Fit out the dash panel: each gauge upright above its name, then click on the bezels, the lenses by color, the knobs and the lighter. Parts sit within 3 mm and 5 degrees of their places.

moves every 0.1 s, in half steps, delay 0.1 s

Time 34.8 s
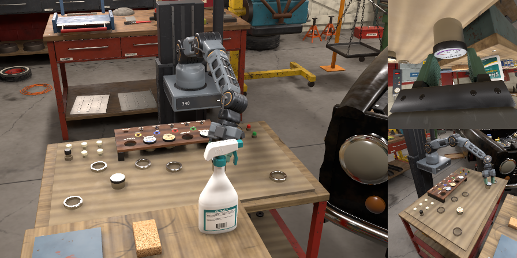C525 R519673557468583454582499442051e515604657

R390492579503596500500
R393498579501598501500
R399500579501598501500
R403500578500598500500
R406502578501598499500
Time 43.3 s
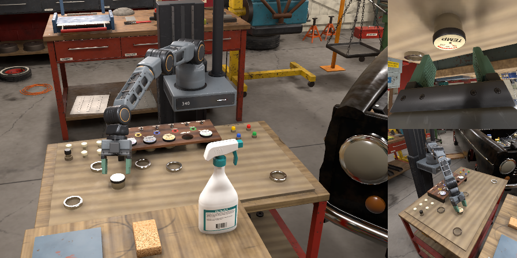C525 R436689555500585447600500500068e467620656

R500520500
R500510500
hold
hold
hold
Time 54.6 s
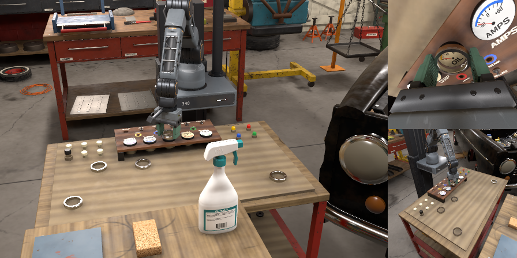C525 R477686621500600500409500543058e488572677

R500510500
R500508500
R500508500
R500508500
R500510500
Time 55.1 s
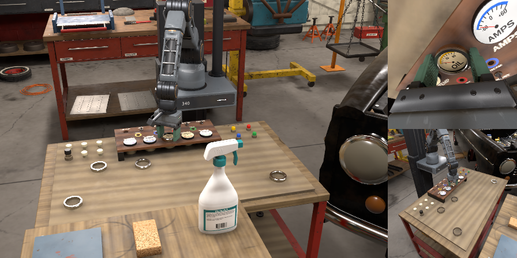C525 R477689622500600500410500543058e487573676

R500508500
R500508500
hold
hold
R500506500500500500514
R500504500500500500509
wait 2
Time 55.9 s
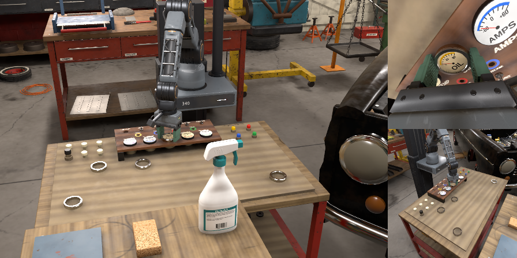C525 R477689621500600500410500543058e487574676

hold
R500498500
R500492500
R500484500
R499476501
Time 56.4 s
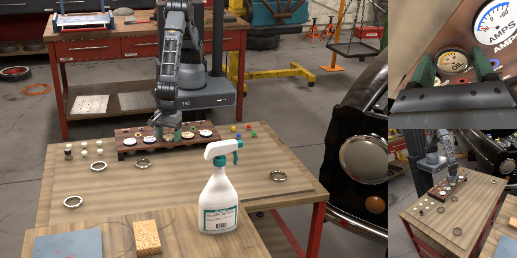C525 R477689621500600500410500543067e487574676

R497472497500500500509
R481478477500498500500
R460484452
R444490432501496501500
R435494419501492501500
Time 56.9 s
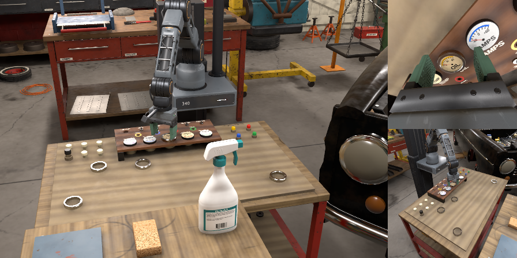C525 R471683614500600500409500542075e486573676

R431502414500490500500
R433514417500492500500
R451534439500494500500
R471552464499496501500
R488546484
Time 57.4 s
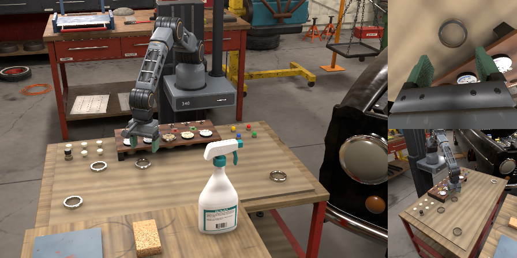C525 R456688595500600501406500535076e477590664

R496532496
R500516500
R500506500500498500500
hold
hold
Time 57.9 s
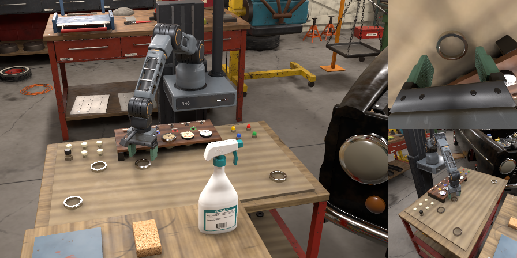C525 R455694593500600500406500534076e476596661

R499510496
R497520491
R497528494
R497532497499500499470
R499526499
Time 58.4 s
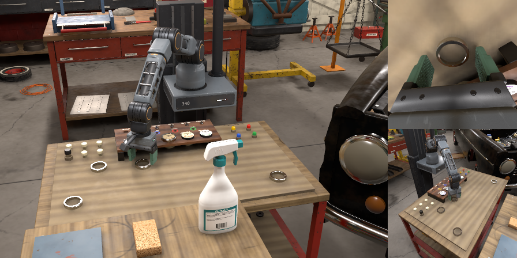C525 R454698592500600500406500534076e476600660

R500520500
R501510499
hold
hold
hold
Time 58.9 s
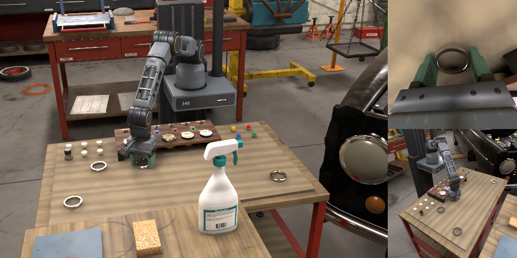C525 R454702592500600500406501534058e475602659

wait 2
R500486500
R500470503
R500450506500502500500
R502436514501504501500
R507432540501506501500
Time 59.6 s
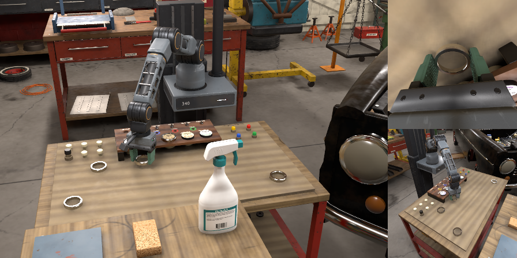C525 R454696592500600499406501534058e475598660

R512438565500508500500
R514460580500508500500
R514486580501508499500
R513502567501506499500
R508506553
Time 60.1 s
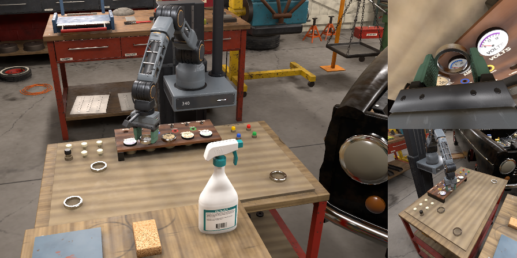C525 R457683609500600499409500540058e478579672

R505508534500502500500
R502510517
R503508506
R501502501
hold
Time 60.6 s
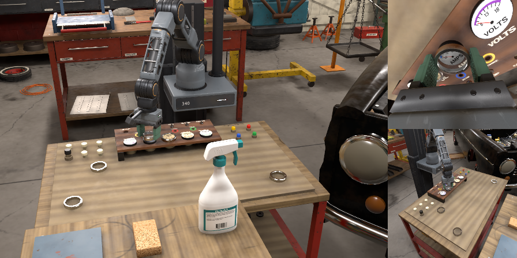C525 R459685617500600499409500542058e479576676

hold
R500502500
R500504500
R501508499
R501508499
R500508500
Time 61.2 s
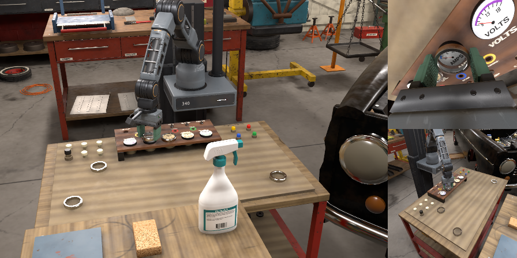C525 R459686617500600500409500542058e479576675

R500508500
R500510500
R500510500
R500508500
R500508500
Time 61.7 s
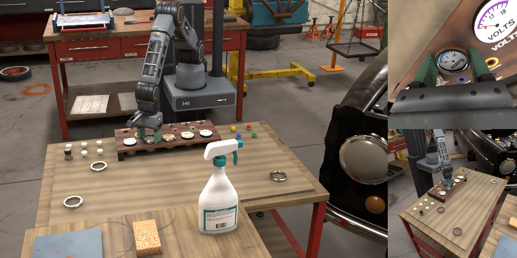C525 R459689617500600500409500542058e478577674

R500508500
R500508500501500499500
hold
hold
R500506500500500500514
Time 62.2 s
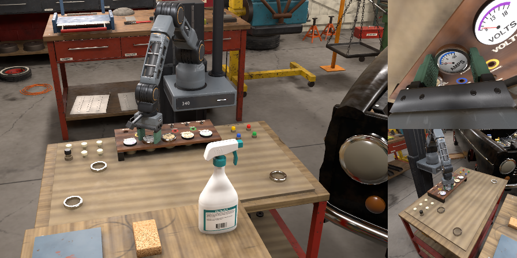C525 R459689617501600500409501542058e478578674

R500504500500500500509
hold
hold
hold
R500496500
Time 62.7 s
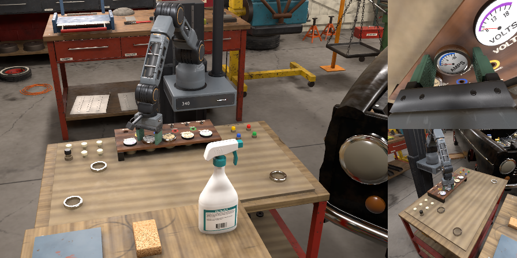C525 R459690617501600500409501542067e478578673

R500490500
R500484500
R500478500
R506474497500502500509
R534476487503508500500
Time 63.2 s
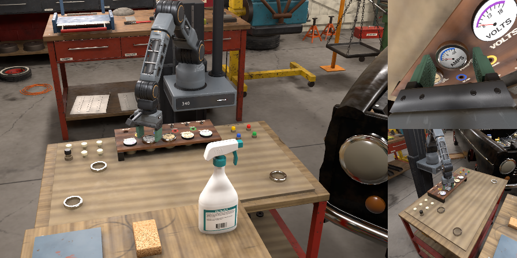C525 R459686617501600500409501542067e479577675

R566484474504518499500
R594490466507532496500
R611494464507544493500
R619496463507550493500
R622496460507554490500
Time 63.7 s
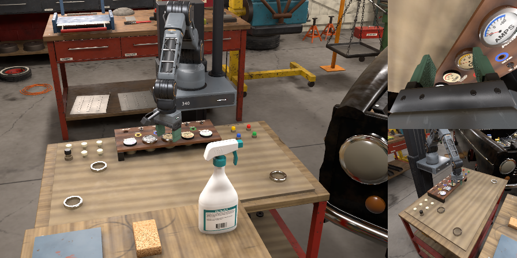C525 R481682609504600505424500565067e488577672

R620498456507558487500
R618498450506562486500
R616498446505564485500
R616498446503566483500
R616498443503568483500
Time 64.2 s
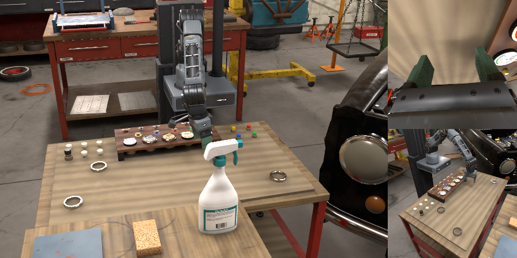C525 R514681597518598505472500596076e500583666

R616496440501568483500
R616496440498568483500
R615496441495568483500
R614498440493566484500
R614500440492562486500
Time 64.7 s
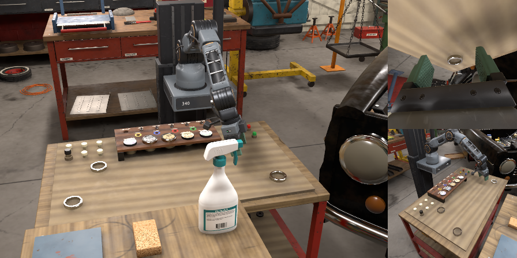C525 R546681582530595489535499594076e512593661

R614506440491558487500
R609514444490554490500
R591532453490542493500
R568544464492528494500
R537542479496514496500
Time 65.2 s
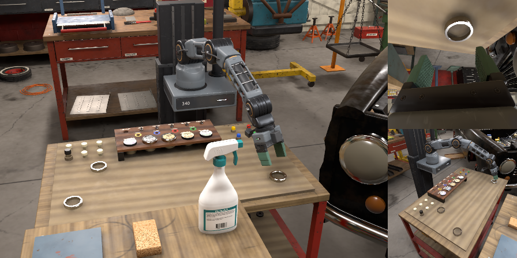C525 R574686568529591469574500568076e526610658

R514532489
R503516494497502500500
R500506497
hold
hold
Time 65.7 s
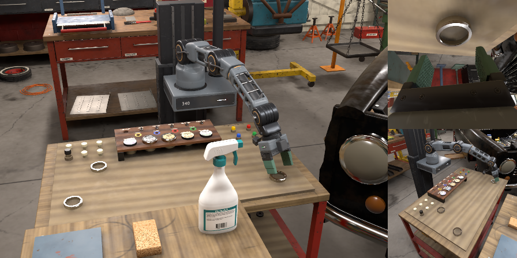C525 R577692566528590466577500564076e530621657

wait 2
R503504503
R507510504
R508518503
R508526503
R506530503
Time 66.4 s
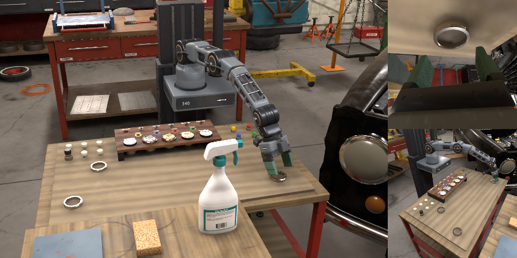C525 R579694567528590466577500564076e530622657

R501526501500500500470
R500520500
R500512500
R500508500
R500502500
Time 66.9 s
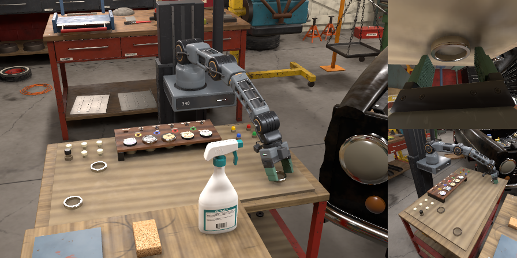C525 R579700567528590466577500564068e531627657

hold
hold
hold
hold
R500486500
R499470501500498500500
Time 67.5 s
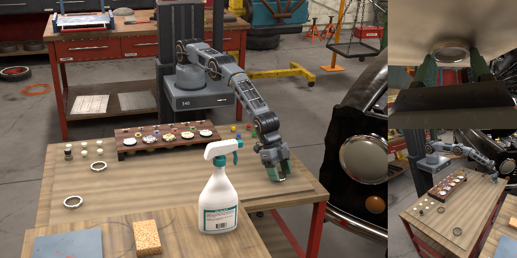C525 R579700567528590466577500564058e531627657

R491448511500492500500
R480434522500484500500
R460436543500474500500
R441448563503466500500
R428464578503460500500
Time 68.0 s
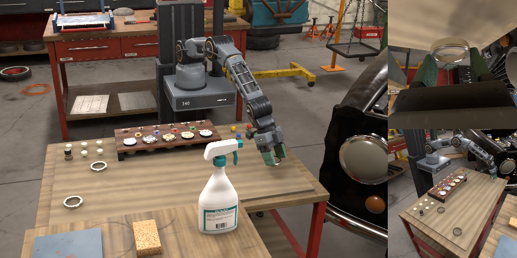C525 R573686574533590470566501575058e527608659

R421478585501454501500
R418492588501450501500
R418498591503448500500
R416502592503448500500
R414502592501448501500
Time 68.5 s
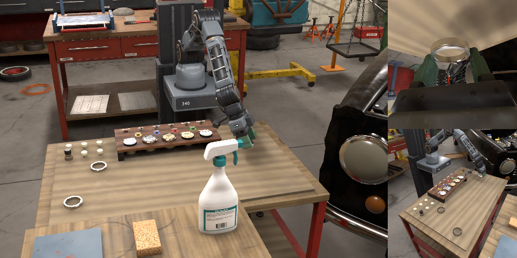C525 R551681597542590487528500596058e514584667

R414502592501448501500
R412502591503452500500
R418504585503458500500
R427506577501464501500
R439508563501474501500
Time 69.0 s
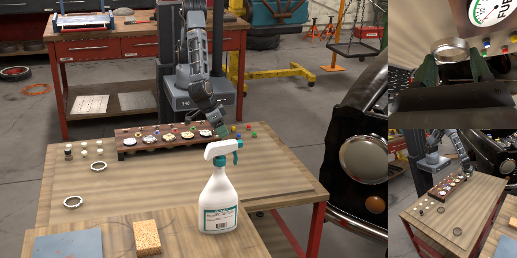C525 R528681621544590506485501599058e502574675

R450508549501482501500
R465508533501490501500
R480508519
R491506508
hold
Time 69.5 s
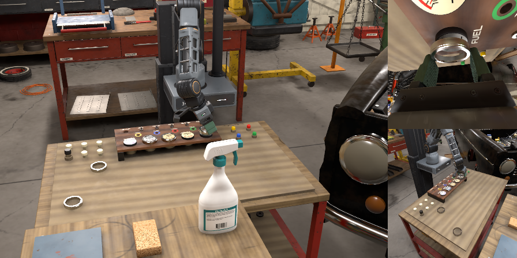C525 R518683631542590511474500597058e497571678

hold
R500500500
R499504501
R497506506
R496508504
R499508501
R500510500
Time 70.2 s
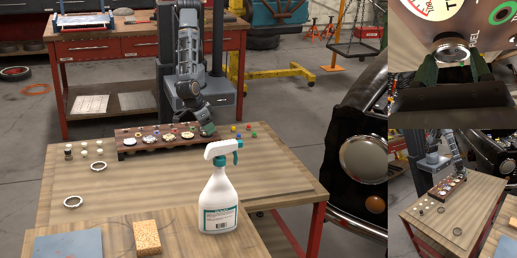C525 R517684631542590511474500597058e497571677

R500510500
R500508500
R500508500
R500510500
R500510500
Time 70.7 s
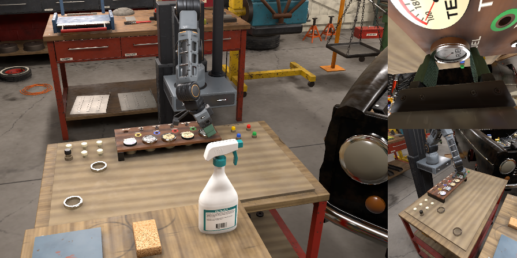C525 R518687631542590511474500597058e497572676

hold
hold
R500506500500500500514
R500504500500500500509
R500502500
hold
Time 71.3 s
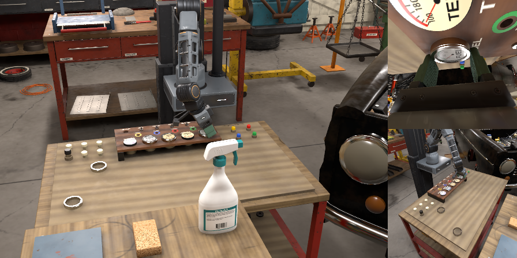C525 R518687631542590511473500596062e497573676

hold
hold
R500492500
R500484500
R500476500
R500470500
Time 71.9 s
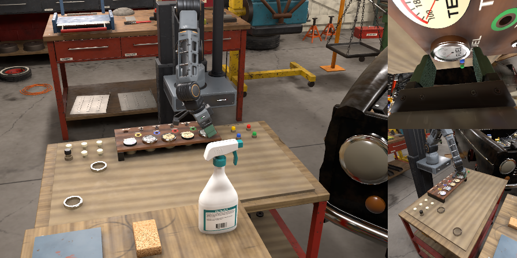C525 R518686631542590511474500596067e497572677

R499454501
R499440501
R499434501
R500440500
hold
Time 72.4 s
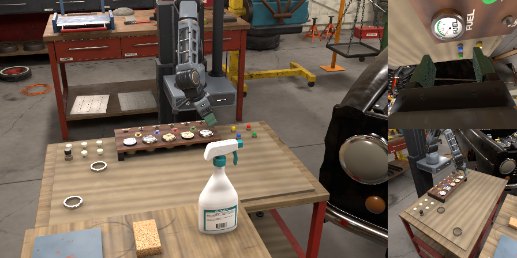C525 R518672631542590511474501596067e497565685

R500498500
R501508499
hold
hold
hold
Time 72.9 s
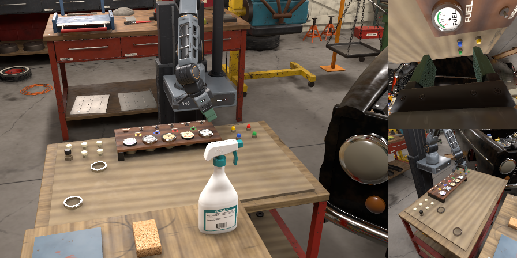C525 R518669631542590511474500596067e497564687

B499500502
B496500508
B491500518
R500500503 B485500529
B481499539
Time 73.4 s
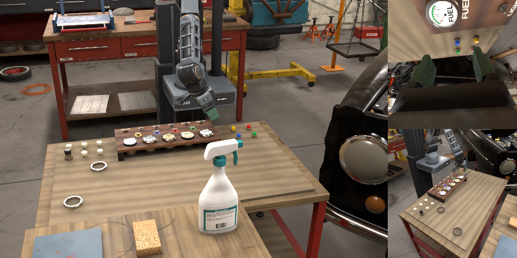C525 R521669634542590513470500596067e498564689

R501498501 B477499547
B473499554
R501500501 B469498560
B465498567
B462497571
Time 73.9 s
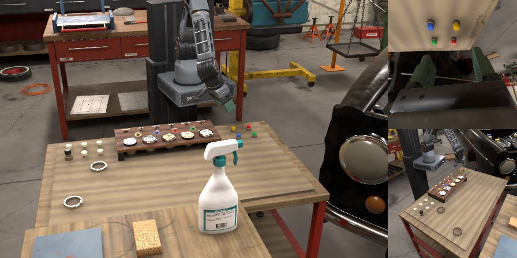C525 R538669656539590521452500588067e504564703

B461497575
B460497578
R500500500 B458497579
B457497581
B458496581
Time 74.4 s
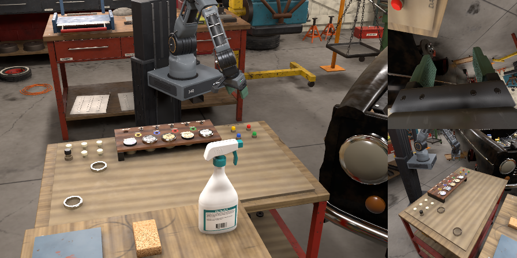C525 R553669693531590531429500570067e507564727

B459496579
B461497574
B462497569
B465497566
B468498561
